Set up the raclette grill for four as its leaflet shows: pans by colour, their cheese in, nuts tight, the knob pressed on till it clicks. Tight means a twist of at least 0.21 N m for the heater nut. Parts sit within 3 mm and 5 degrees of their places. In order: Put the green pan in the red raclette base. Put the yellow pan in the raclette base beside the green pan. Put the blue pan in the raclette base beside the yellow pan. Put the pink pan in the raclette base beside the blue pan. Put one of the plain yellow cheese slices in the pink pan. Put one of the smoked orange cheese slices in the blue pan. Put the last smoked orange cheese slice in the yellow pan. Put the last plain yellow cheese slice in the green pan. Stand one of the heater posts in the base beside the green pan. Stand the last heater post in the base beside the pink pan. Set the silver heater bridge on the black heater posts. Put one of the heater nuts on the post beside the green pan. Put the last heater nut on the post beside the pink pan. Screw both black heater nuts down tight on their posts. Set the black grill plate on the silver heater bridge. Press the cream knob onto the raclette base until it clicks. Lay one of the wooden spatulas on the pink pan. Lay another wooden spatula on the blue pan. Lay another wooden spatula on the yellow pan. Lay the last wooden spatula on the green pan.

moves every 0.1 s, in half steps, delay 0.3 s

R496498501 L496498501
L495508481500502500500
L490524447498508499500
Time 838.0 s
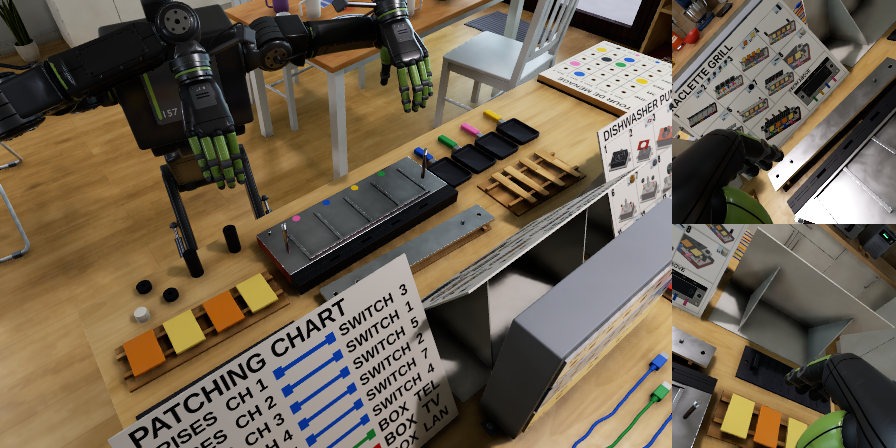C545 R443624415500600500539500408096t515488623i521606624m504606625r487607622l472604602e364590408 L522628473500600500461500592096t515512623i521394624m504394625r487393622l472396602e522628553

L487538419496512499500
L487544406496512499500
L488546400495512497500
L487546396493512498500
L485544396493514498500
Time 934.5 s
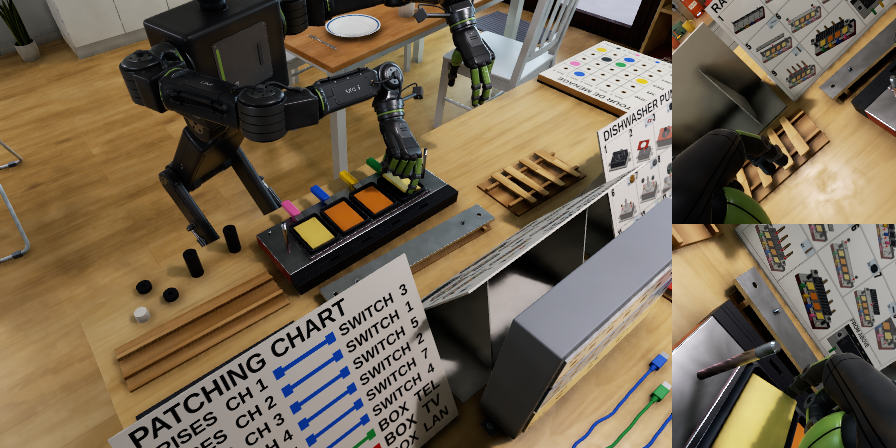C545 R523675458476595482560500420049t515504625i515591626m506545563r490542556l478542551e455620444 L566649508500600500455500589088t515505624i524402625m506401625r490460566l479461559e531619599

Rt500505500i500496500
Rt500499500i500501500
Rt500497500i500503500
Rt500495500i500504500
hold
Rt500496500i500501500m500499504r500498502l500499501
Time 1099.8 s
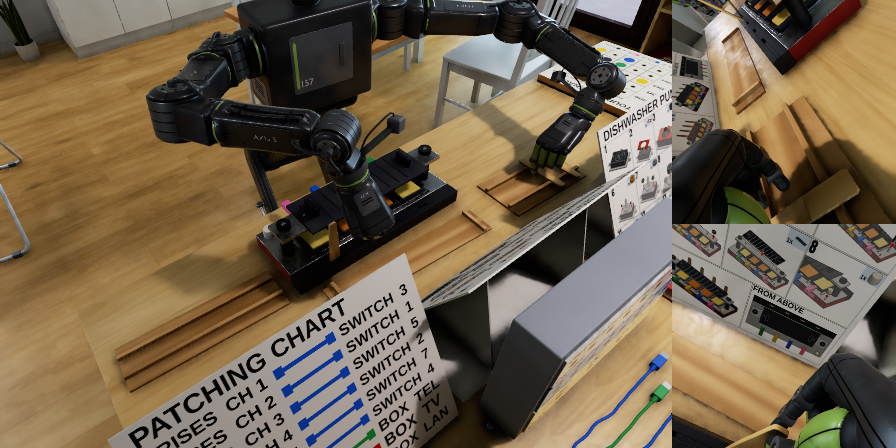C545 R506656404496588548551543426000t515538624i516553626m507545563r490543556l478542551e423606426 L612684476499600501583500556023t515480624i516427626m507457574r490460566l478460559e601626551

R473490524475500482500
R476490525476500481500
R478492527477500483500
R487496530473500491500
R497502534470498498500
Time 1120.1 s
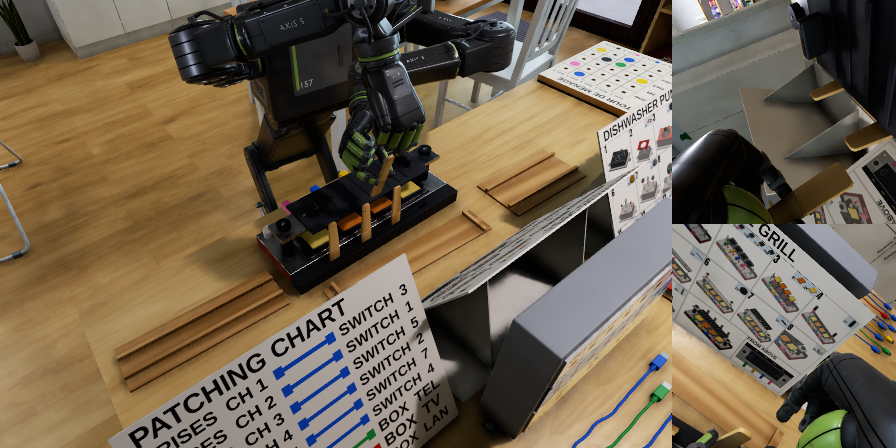C545 R513614410482595525557531424012t515528624i515566625m507543574r490540566l478539560e438584435 L509639419558533425579500561009t515470625i515436625m506455564r490459557l478459552e573616497

hold
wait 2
L502498501
R502496506
L503500503
hold
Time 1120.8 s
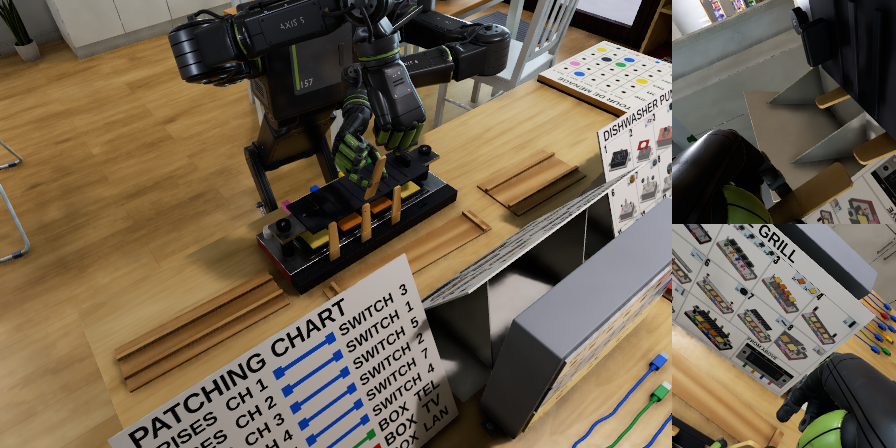C545 R514614410482595525557531424012t515528624i515566625m507543574r490540566l478539560e438584435 L507639418557531424580500560009t515470625i515436625m506455564r490459557l478459552e570617494

hold
hold
R493520506502494499500
R487542507505488497500t500501500i500498500
R486546508505490497500i500499500
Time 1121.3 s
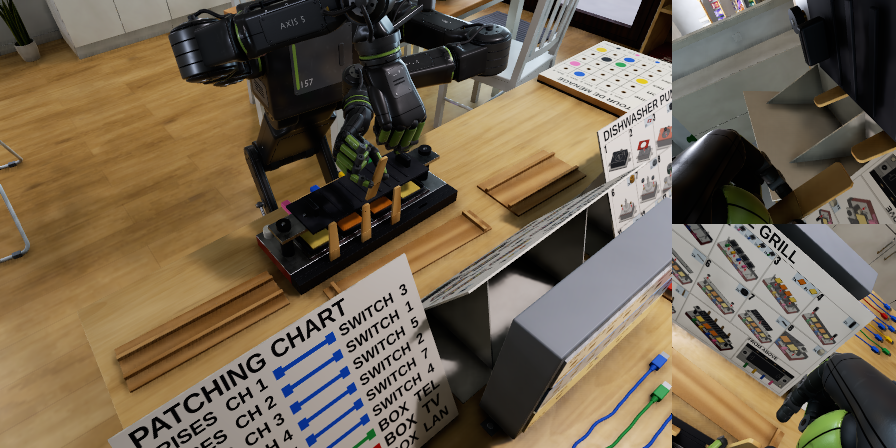C545 R514613410482595525557531424012t515528624i515566625m507543574r490540566l478539560e438584435 L508640418557531424580500560009t515470625i515436625m506455564r490459557l478459552e571617495

R490536509i500498500
R493532512i500499500
R495528514e488508495
R496516509
R499504504
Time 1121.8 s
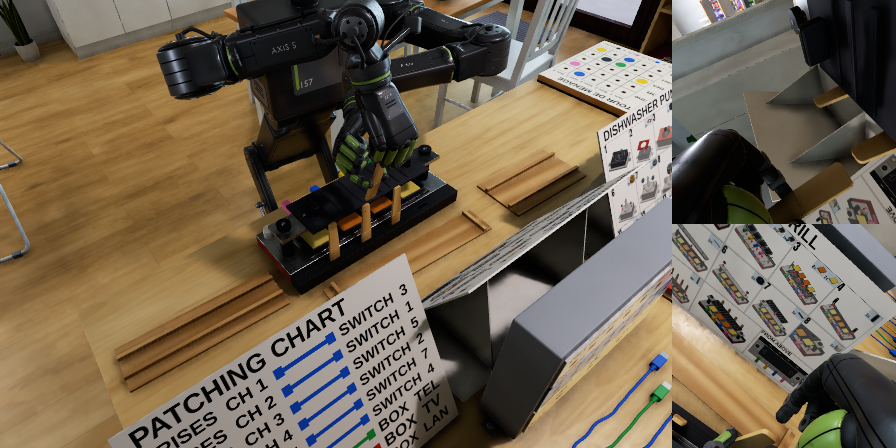C545 R511623412482595527562532429010t515529624i515565626m507543574r490540566l478539560e433589432 L508640418557531424580500560009t515470625i515436625m506455564r490459557l478459552e571617495

hold
Rt500505500i501495500
hold
R501498504i501494500 Lt502492498i501506499r500499500
Rt500504500i500495500
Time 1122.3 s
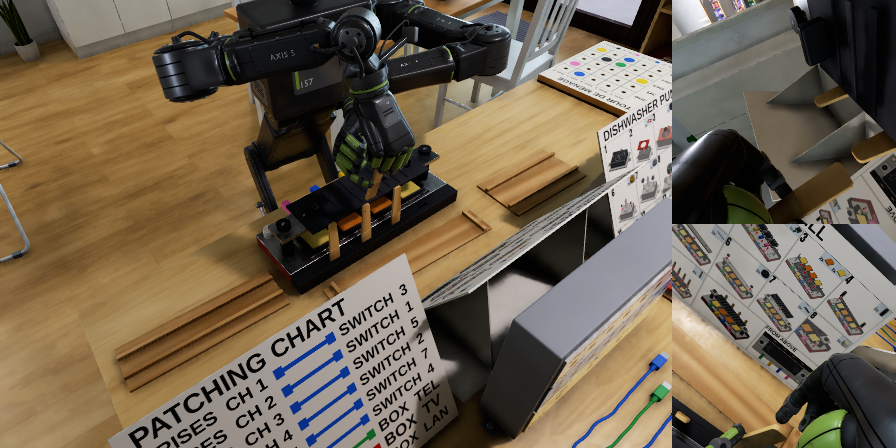C545 R511627413482595527562532429010t515529624i515564626m507543574r490540566l478539560e431590431 L508640418557531424580500560009t515470625i515436625m506455564r490459557l478459552e571617495

Rt500504500i500495500
Rt500504500i501494500
Rt500504500i501494500
Rt500504500 Lt500493498
Rt500504499i500495498
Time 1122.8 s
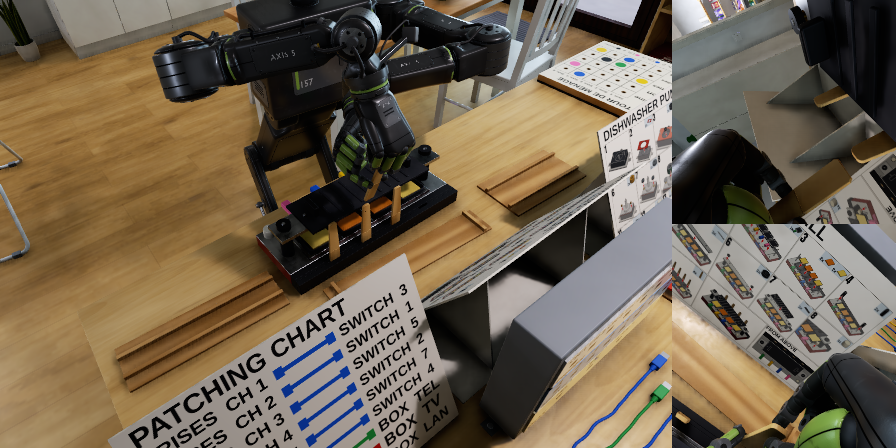C545 R511627413482595527562532429000t515536624i516556626m507543574r490540566l478539560e431590431 L508640418557531424580500560009t517469625i515435626m506455564r490458557l478459552e571617495

R499498504t501510496i501491496m500500497r500501498l501501498
Rt501515494i502488495r500500497
Ri502490496m500500497r500500497l501500497
Rt501514495i501492496m500500497r500500497l501500497
Rm500500497r500500497
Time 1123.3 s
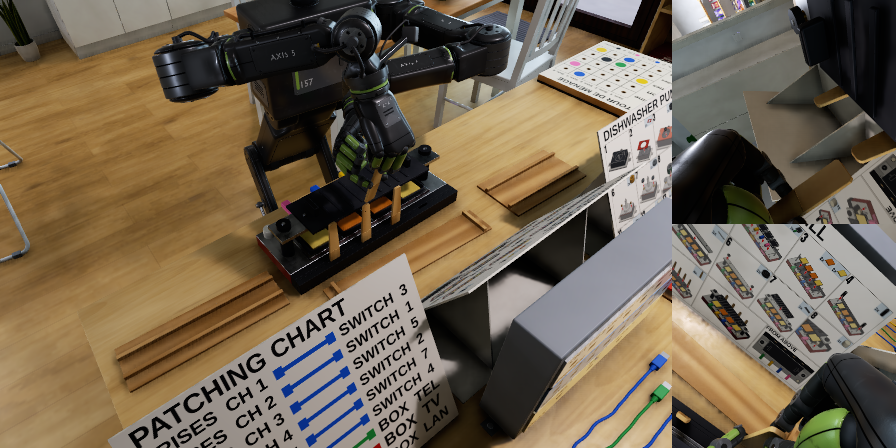C545 R511627413482595527562532429000t515535625i517551625m507543572r490541565l479539558e431590431 L508640418557531424580500560008t517469624i515435626m506455564r490458557l478459552e571617495

Rm500500497r500500497l500500498
Rm500500497r500500497l500500498 Lt499496499i500506499
Lt500499500i500502500
Rt502515495m500500497r500501497l500501498 Lt500501500i500499500
Lt500503500i500497500
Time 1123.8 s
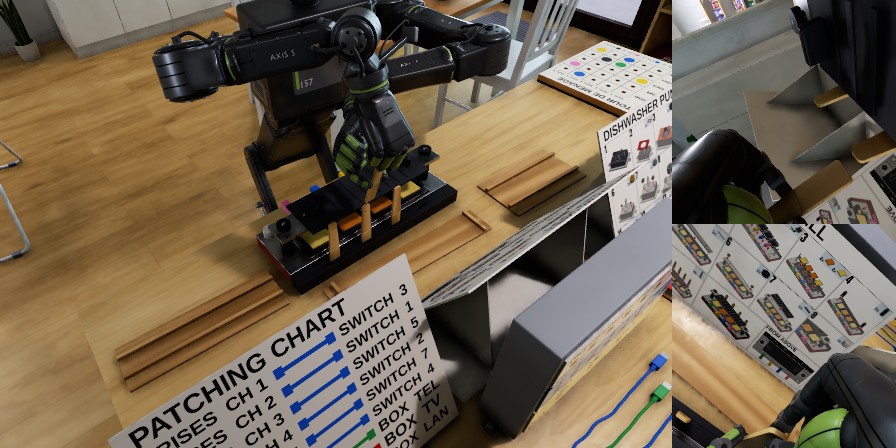C545 R511627413482595527562532429000t515535625i517550625m507543568r490540560l479540555e430590431 L508640418557531424580500560008t517469624i515435626m506455564r490458557l478459552e571617495

Lt500505500i500495500
Ri501493496m500501498r499501499l500501499 Lt499510500i500492500m500499503r500502503l500500502
L501498504t499508500i500495499m500500506r500503504l500500503
Rt503516495i502491496m500501499r500501499l500501499 Lm500500506r500501506l501502505
Rt502513496r500502499 Lm500501505l500501503
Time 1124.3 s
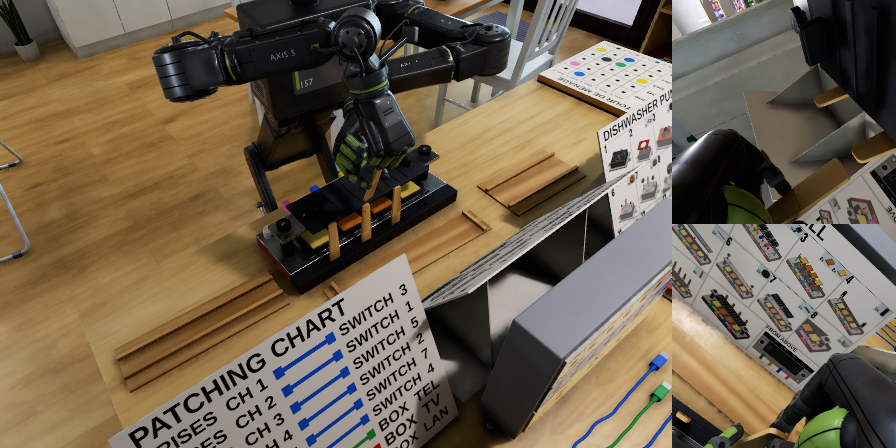C545 R511627413482595527562532429000t515535625i517550625m507543564r490541557l479541552e430590431 L508640418557531424580500560015t516473625i515430626m506455564r490458558l478459552e571617495

Lm500501504r500499503
Rt502510497i502486495 Lm500501503r500500502l500500502
L499498504m500500502r500500502
L495496512
Rt502512496i501488495 L484490527
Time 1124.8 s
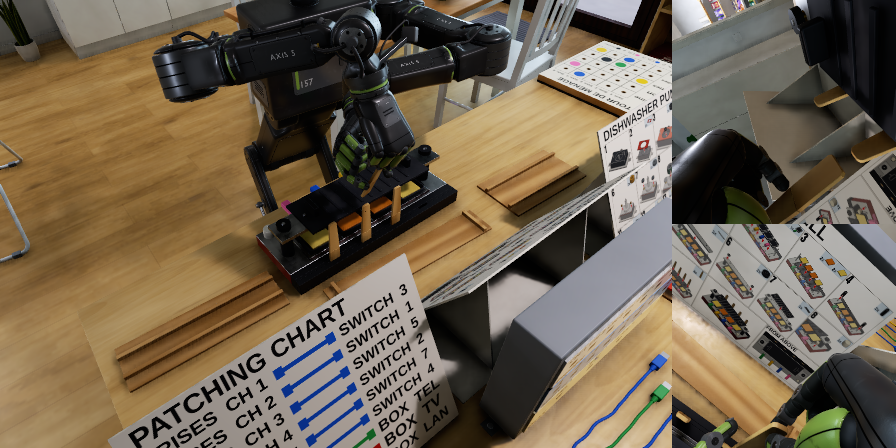C545 R511627413482595527562532429000t515539624i517554626m507544563r490543556l478542551e430590431 L508640418557531424580500560023t515480624i515427625m506456573r490459564l478460557e571617495

L476484542500498500500l501501501
L485482554502494506500
R503498505 L507484558505490511500
R520498513504502499500 L540486558510484520500e534496526
R542498524510506497500 L568490552511480526500e551502542
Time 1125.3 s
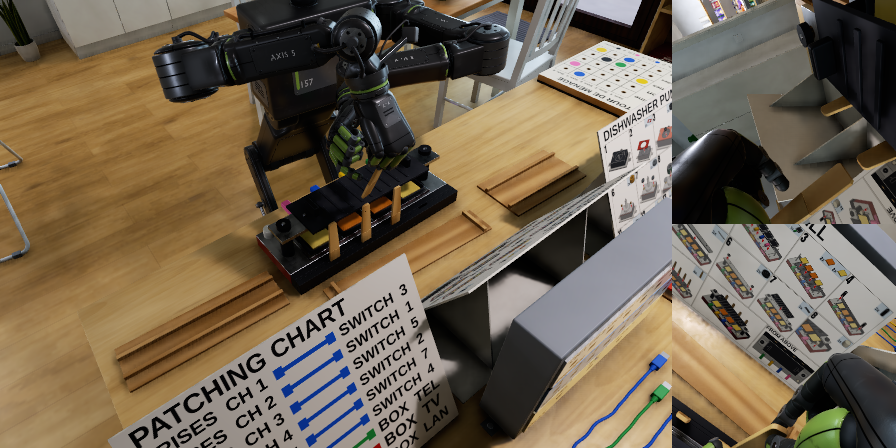C545 R511627413482595527562532429000t515538624i516553626m507545563r490543556l478542551e430590431 L504638424558532425579500561023t515480624i515426625m506456574r490460566l479461559e569616494

R568500538516510498500 L580492551512478530500e558508553
R583504546519512495500 L582494551512476530500e557510557
R579526547519512495500 L584494550512476530500e559512567
R565550541517512495500 L582494551512476528500e557508574
R552570532515510496500 L580500551512476528500
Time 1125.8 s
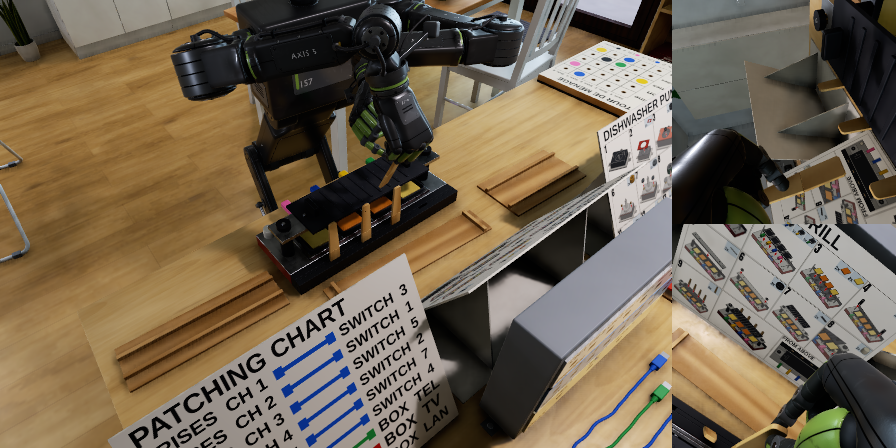C545 R521627419485592536559537429000t515538624i516553626m507545563r490543556l478542551e438590432 L518636439560551438567511573023t515480624i515426625m506456574r490460566l479461559e579616502

R542578524511508495500t503512496 L580500551512476530500
R526576514505506497500 L579496549512478530500
R512572507e511530493 L579492549512478528500
R505558503 L578494552514478527500
R503540503 L578496554514478527500
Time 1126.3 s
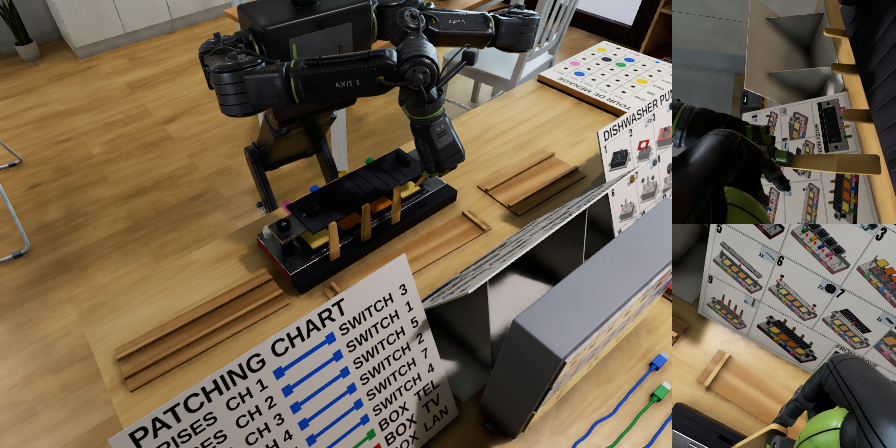C545 R538643428492587549554545429000t515538624i516553626m507545563r490543556l478542551e451599432 L541637453554573457545518587023t515480624i515426625m506456574r490460566l479461559e593619523

R501522502 L583494555512476530500
L585492554512476530500
L580492553512478528500
L578494552512478528500
L580496551512478530500
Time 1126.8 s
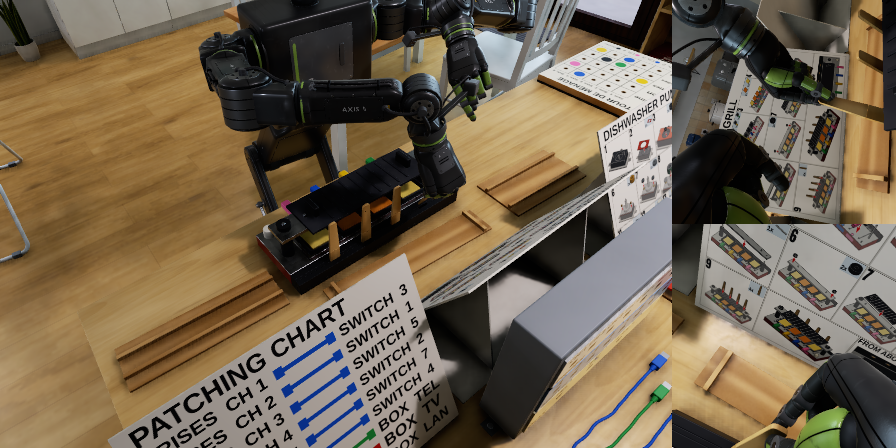C545 R540655429493587550554545429000t515538624i516553626m507545563r490543556l478542551e453605431 L563636468538589476521517596023t515480624i515426625m506456574r490460566l479461559e601621551

L582496551514478529500
L580500551514476527500
L574502551511478526500
L558498540510482522500
L543496528506488515500
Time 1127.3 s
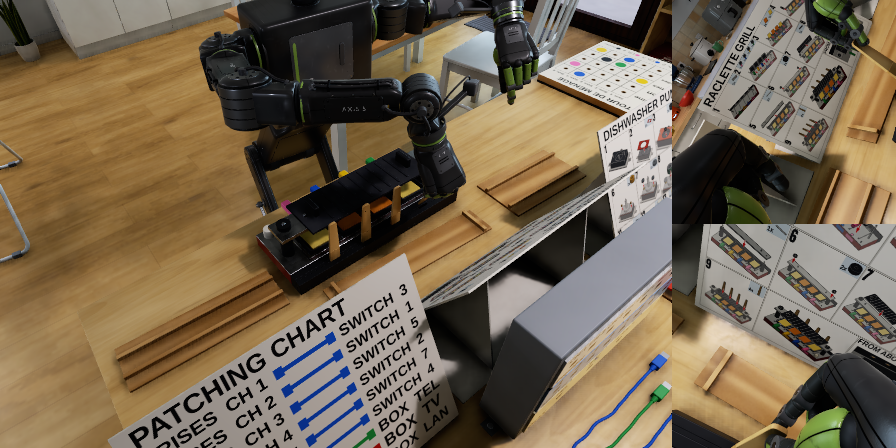C545 R540655429493587549554545429000t515538624i516553626m507545563r490543556l478542551e453605431 L585636483515599493497508600023t515480624i515426625m506456574r490460566l479461559e599621575

L522496513504494507500
hold
L496496501
hold
hold
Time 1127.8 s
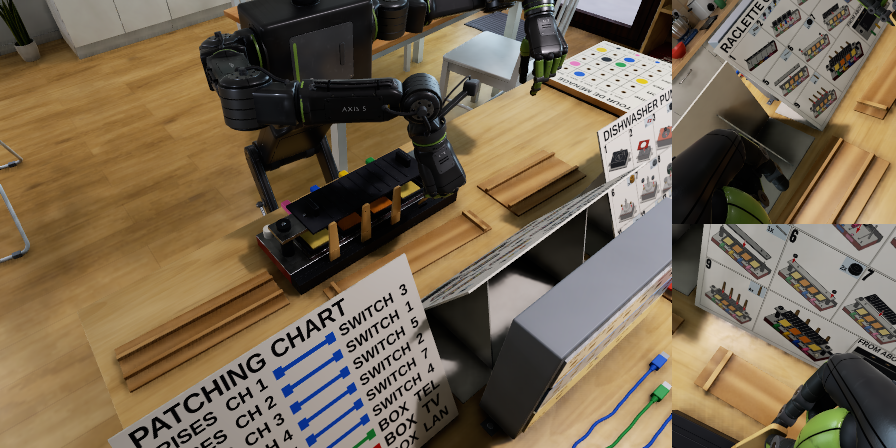C545 R540655429493587549554545429000t515538624i516553626m507545563r490543556l478542551e453605431 L597636491500600500485500599023t515480624i515426625m506456574r490460566l479461559e597620584

hold
R496498501 L496498499
Rt504512496i502489496 L494498500
R496498499
L496496501
hold
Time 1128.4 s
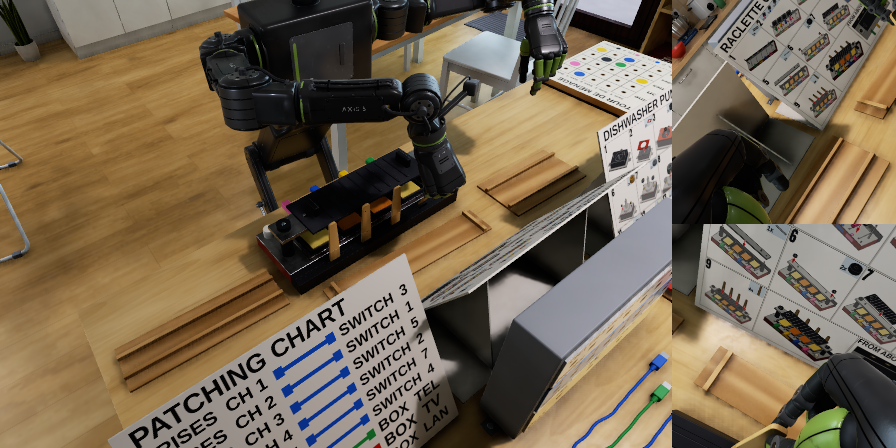C545 R540655429493587549554545429000t515538624i516553626m507545563r490543556l478542551e452605431 L597636491500600500484500599023t515480624i515426625m506456574r490460566l479461559e597620583

hold
R492506500500504494500
R488514501499510488500
R488512501
R491508505498502494500
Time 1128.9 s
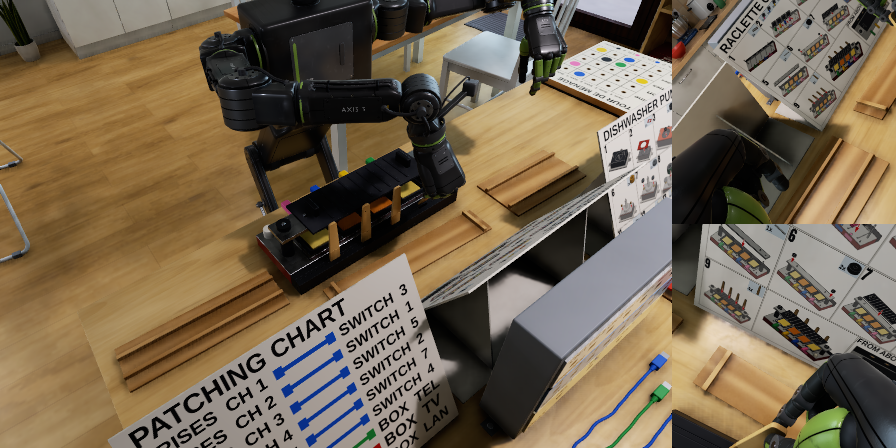C545 R539655429493587549554545429000t516538624i517553626m507545563r490543556l478542551e452605431 L596636491500600500485500599023t515480624i515426625m506456574r490460566l479461559e597620583

R489500511490500492500
R482494517482500486500
R475492523477500483500
R472492526476500481500
R474494526476500481500e458480499
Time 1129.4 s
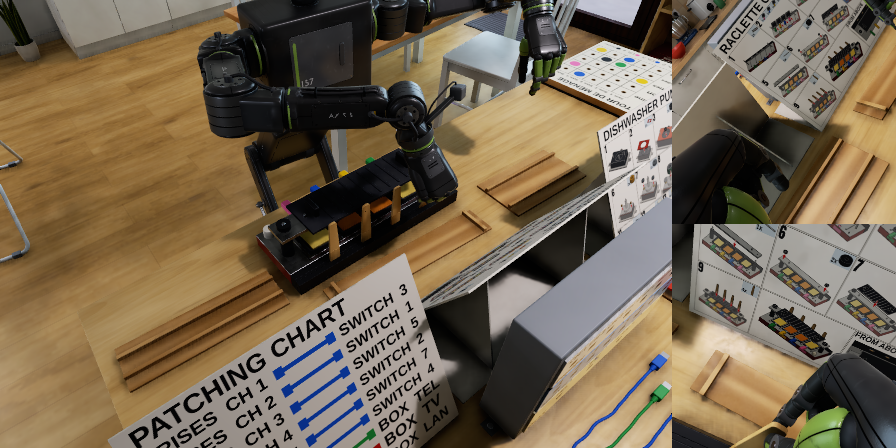C545 R538658429502588547554538425000t516538624i517553626m507545563r490543556l478542551e446606429 L596636491500600500485500599023t515480624i515426625m506456574r490460566l479461559e597620583

R478496525477500483500
R487500530473498491500
R497504534468498498500
R500502525480500501500
R501500510492500500500t501512495i502488495
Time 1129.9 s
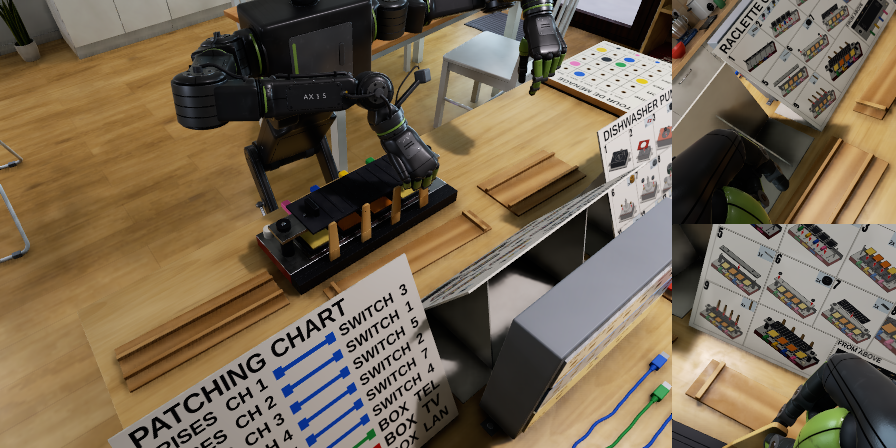C545 R532656435517595526558512419000t516538624i517553626m507545563r490543556l478542551e434601428 L596636491500600500485500599023t515480624i515426625m506456574r490460566l479461559e597620583

hold
hold
R503502510490502509500
R510504522479504516500
R515508527477504514500
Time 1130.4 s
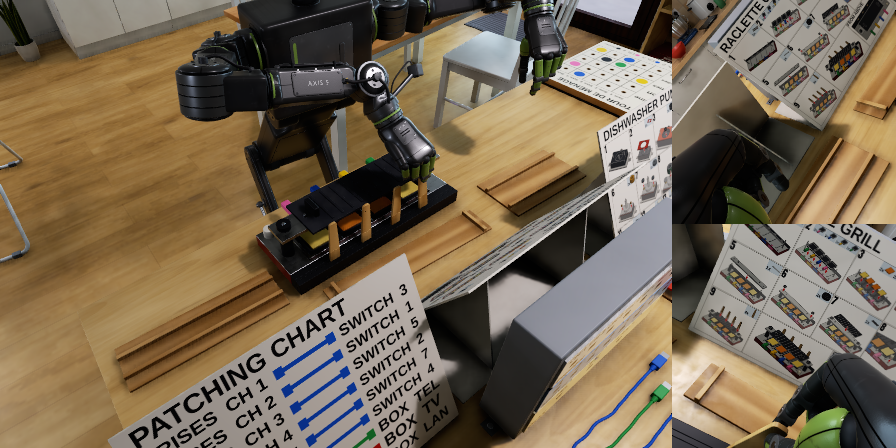C545 R533657439518598512559499419000t516539624i516553625m507545563r490543556l478542551e436599429 L597636491500600500484500599023t515480624i515426625m506456574r490460566l479461559e597620583

R512512524482502511500
R506510513491500506500
R501506504497500503500
R498504501499500502500
hold
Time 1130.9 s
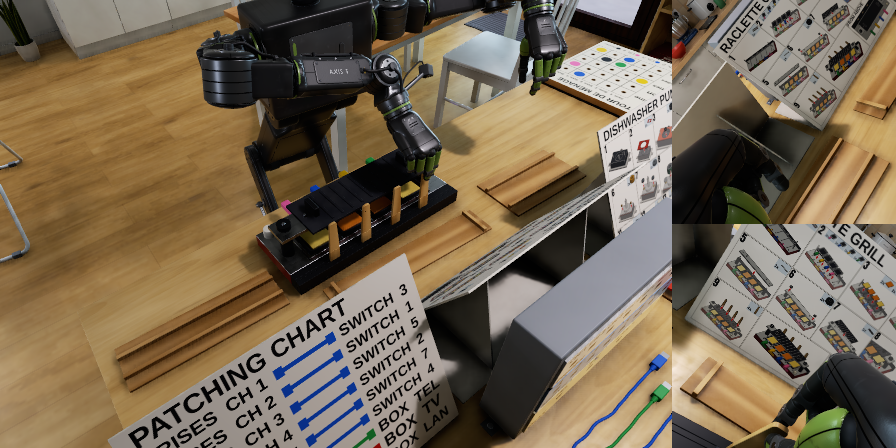C545 R535659443509600497557493418000t516539623i516553625m507545563r490543556l478542551e448595432 L597636491500600500485500599023t515480624i515426625m506456574r490460566l479461559e597620583

hold
hold
Rt501506498i501494498
Rt501500500i500499500
Rt500498500i500502500
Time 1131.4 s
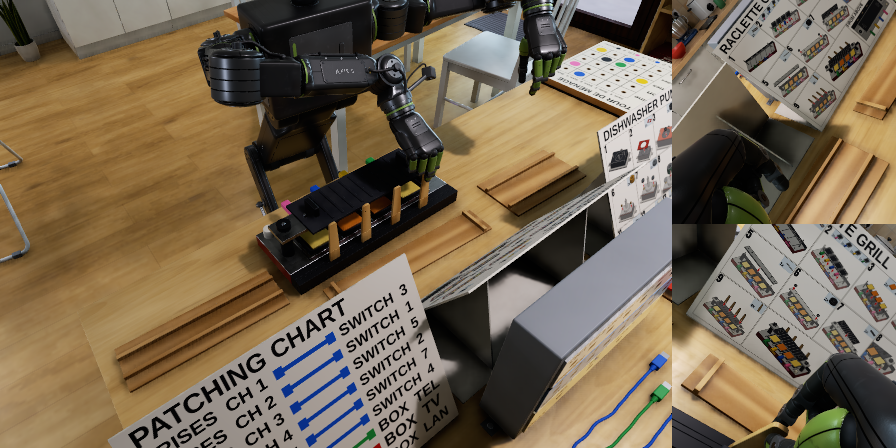C545 R535660443507600496558493419000t516539623i516553625m507545563r490543556l478542551e450595433 L596636491500600500485500599023t515480624i515426625m506456574r490460566l479461559e597620583

Rt500496500i500504500
Rt499494500i499507499m500500502r500499502l500499501
R497498503t499494500i499507499m500499505r500500504l500500503
Rt499498501i499505500m500499504r500499505l500499503
Rm499499507r500497505l501498506
R498496501i500500501r500497504
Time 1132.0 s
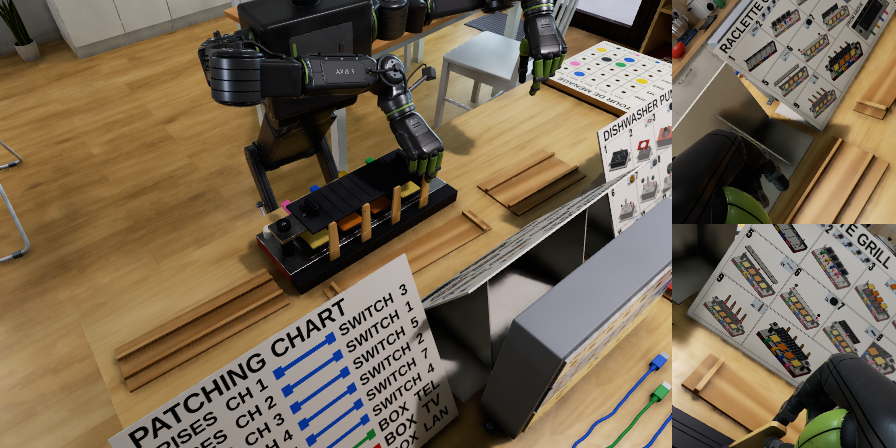C545 R536660443507600496558493419002t516534624i516557625m507545564r490543556l478542551e450595433 L596636491500600500485500599023t515480624i515426625m506456574r490460566l479461559e597620583

R496492501m500500505r500498503l500500503
R496480501i500499500r500500502l500500502e499486504
R496462501m500501502r500500502e496476507
R482454494e476474502
R454456483500496500500e445480494
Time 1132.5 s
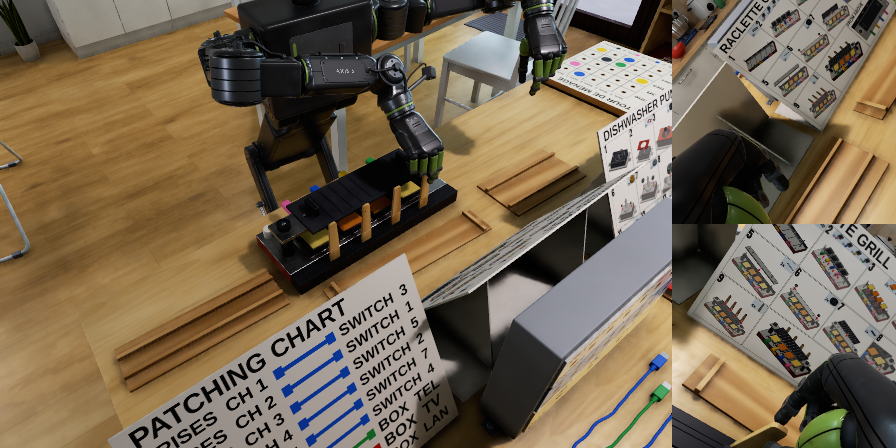C545 R535660443507600496558493419005t515532625i516562626m506543572r490540563l478539558e450595433 L596636491500600500485500599023t515480624i515426625m506456574r490460566l479461559e597620583

R426464470502494501500r500501501e413488486
R405476461502494501500e394498485
R396482457501492502500e383506490
R393482456501492504500e377512497
R394482458501492504500e376516508
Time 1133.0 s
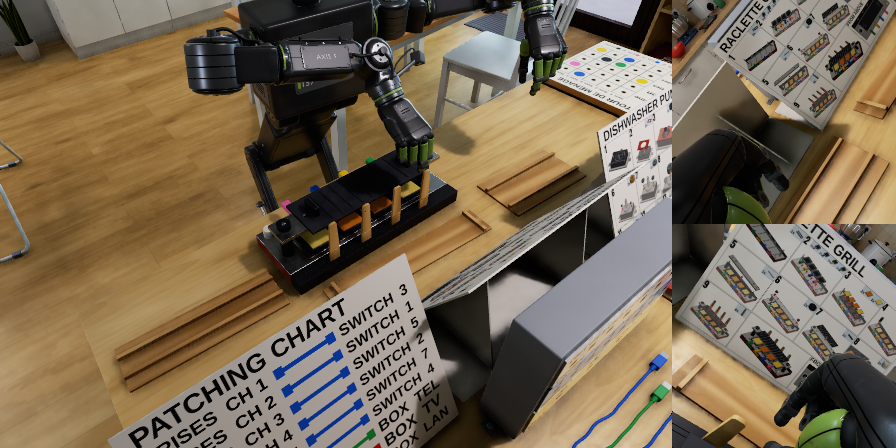C545 R527650440506600496560493420005t515532625i516562626m506544574r490540565l478539559e438589432 L597636491500600500485500599023t515480624i515426625m506456574r490460566l479461559e597620583

R394482460501492504500e376522516
R392482460501492504500e379528526
R392480458502492501500e386534537
R394480458502492501500
R397482461501492504500
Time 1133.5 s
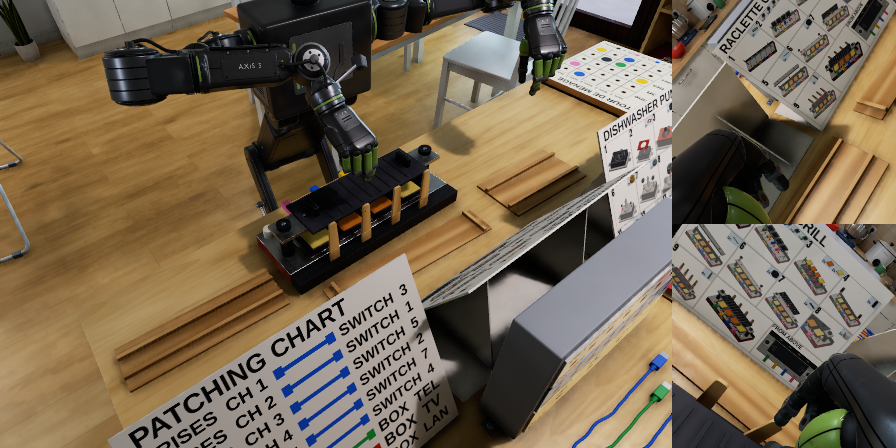C545 R499645428504600498565495424006t515532625i516562626m506544574r490540566l478539559e405593433 L596636491500600500485500599023t515480624i515426625m506456574r490460566l479461559e597620583

R397484461501492504500
R394484460501492504500
R391482457501492504500
R396480459501492504500
R408482465501494504500
